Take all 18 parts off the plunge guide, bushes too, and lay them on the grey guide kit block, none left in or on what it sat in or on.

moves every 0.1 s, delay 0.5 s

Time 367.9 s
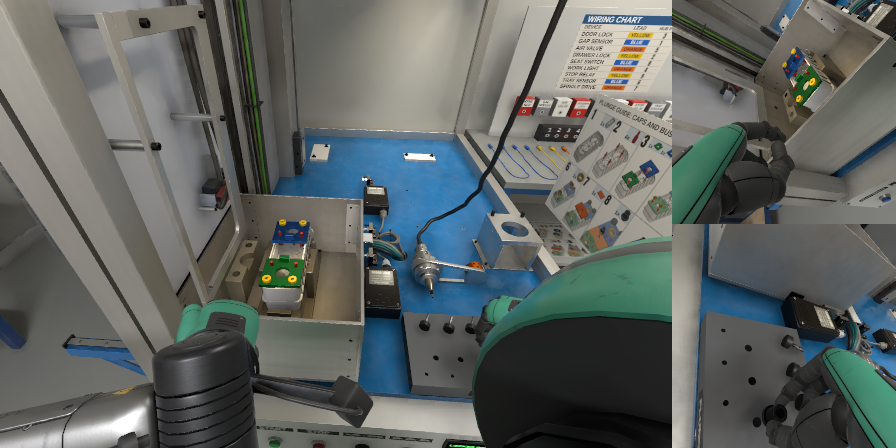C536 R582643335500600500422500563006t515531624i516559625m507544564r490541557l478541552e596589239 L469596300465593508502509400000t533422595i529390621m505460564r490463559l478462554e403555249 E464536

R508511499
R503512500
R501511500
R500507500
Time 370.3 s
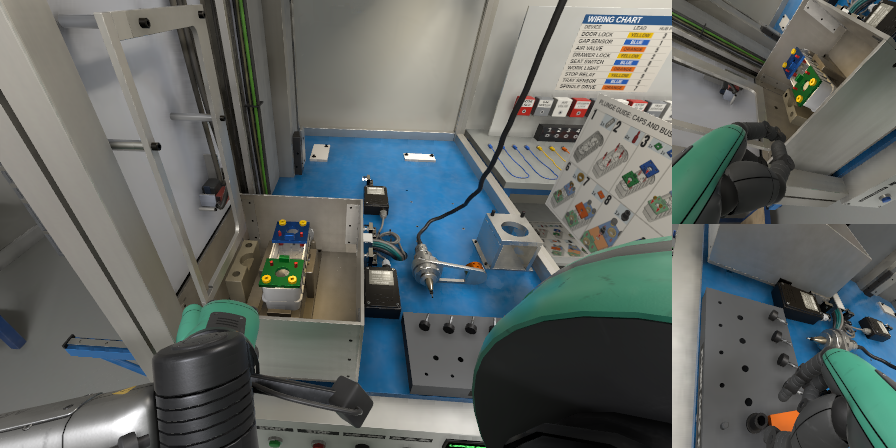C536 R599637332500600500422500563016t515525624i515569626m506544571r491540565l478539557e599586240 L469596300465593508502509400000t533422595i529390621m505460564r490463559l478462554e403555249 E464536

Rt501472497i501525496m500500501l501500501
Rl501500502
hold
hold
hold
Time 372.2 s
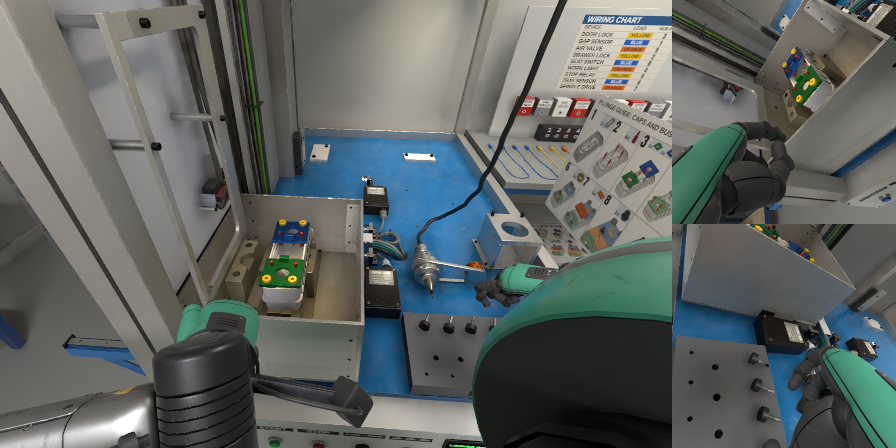C536 R577624342494600505425492566030t516515609i516575608m507544574r491541566l479539560e598588244 L469596300465593508502509400000t533422595i529390621m505460564r490463559l478462554e403555249 E464536

R454477518504503504500t501503500
R452482519504503504500t500501500i500498500
R451490520504502504500t500503499i500496499m500500498r499500498l500500498
R450497519503502504500t500500499i500499500m499500500r499500500l500500499
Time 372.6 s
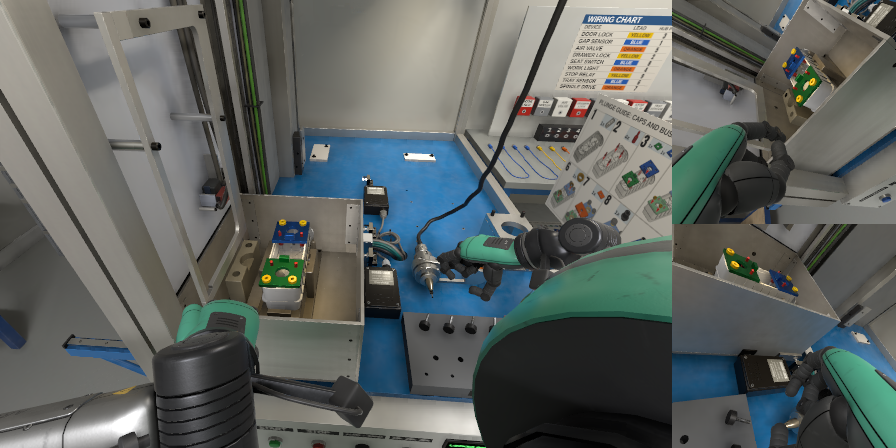C536 R557612350489599509428486568017t516524606i517568608m507544574r491541566l479539560e599589254 L469595300465593508502509400000t533422595i529390621m505460564r490463559l478462554e403555249 E464536

R448502515501502504500t501501500i500502500m500500501l500500501
R447505510498502503500r500500501l500500501
R446506501494501502500
R446508494490501502500
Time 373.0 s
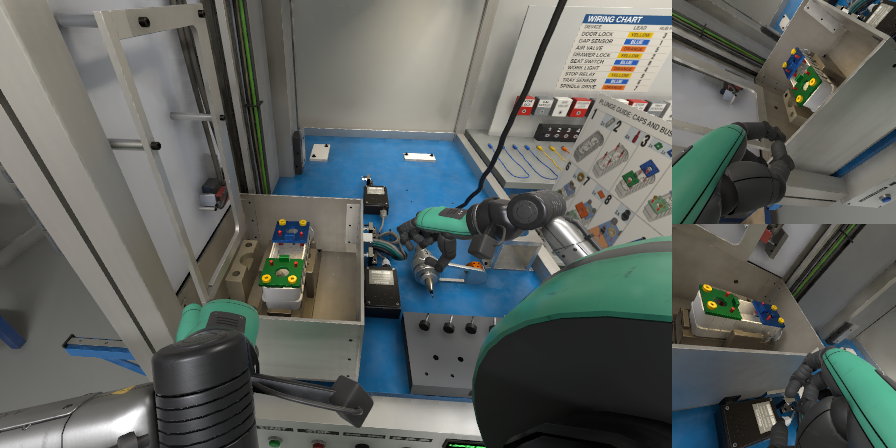C536 R533603360484597516432478570014t517525606i517565607m507544574r490541566l479539559e599589269 L469595300465593508502509400000t533422595i529390621m505460564r490463559l478462554e403555249 E464536

R447511490488500501500
R448514489488500501500
R450517489488500502500e462515520
R453519489488499502500e460517514
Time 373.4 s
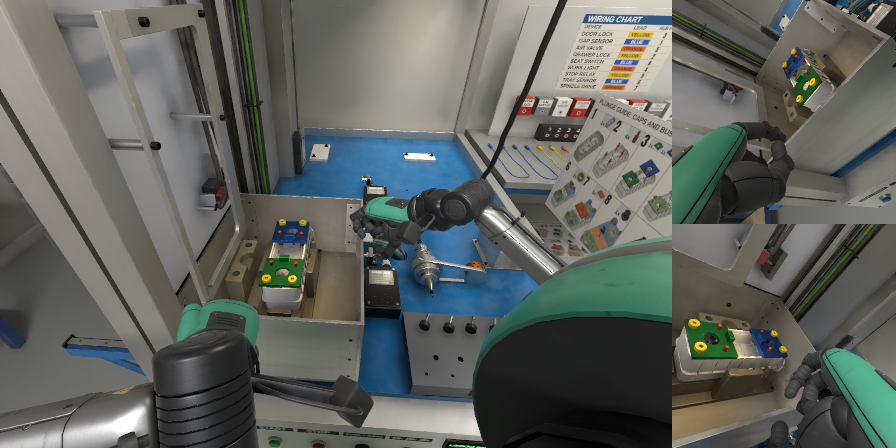C536 R513605365481597514435477572014t518526606i517567608m506544574r490540566l479539560e593589286 L469595300465593508502509400000t533422595i529390621m505460564r490463559l478462554e403555249 E464536

R459517490490499501500
R466514492492499501500
R475510493494499501500
R483507495496500501500
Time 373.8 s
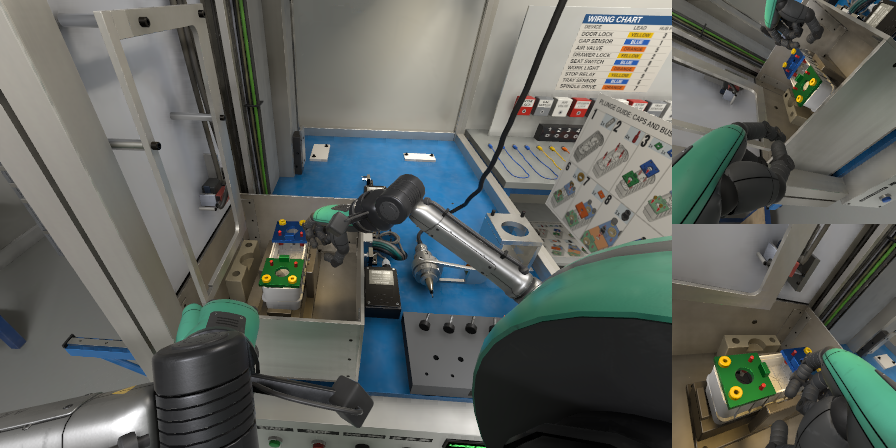C536 R490610361479598497436488576014t518526606i517567608m507544575r490540566l479539560e580592298 L469595300465593508502509400000t533422595i529390621m505460564r490463559l478462554e403555249 E464536

R492503498498500501500
hold
hold
hold
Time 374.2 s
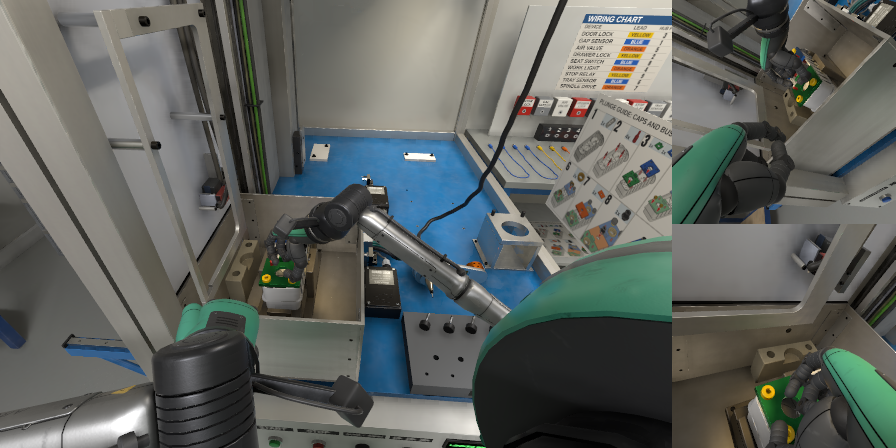C536 R474617357478596482435499576014t518526606i517567608m507544575r490540566l479539560e567596302 L469595300465593508502509400000t533422595i529390621m505460564r490463559l478462554e403555249 E464536

R500500500
hold
R498502502
R495507507
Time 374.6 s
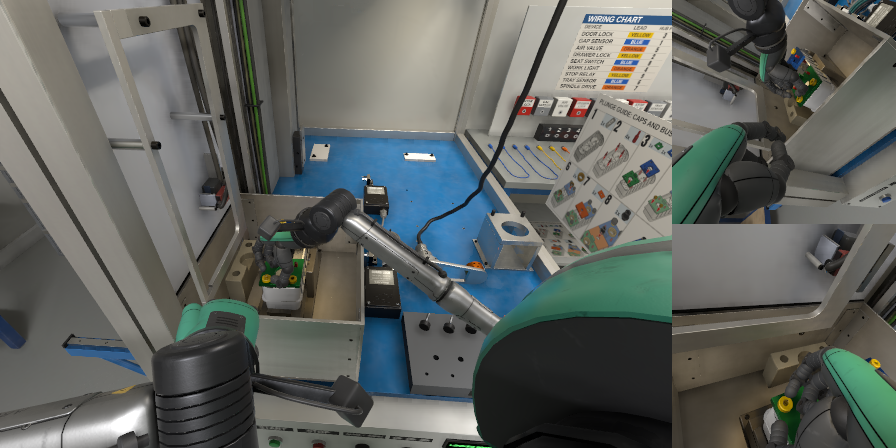C536 R471618356477595480434500576014t518526606i517567608m507544575r490540566l479539560e565597303 L469595300465593508502509400000t533422595i529390621m505460564r490463559l478462554e403555249 E464536

R494510509
R494512508
R495511506
R497510504
R499508502
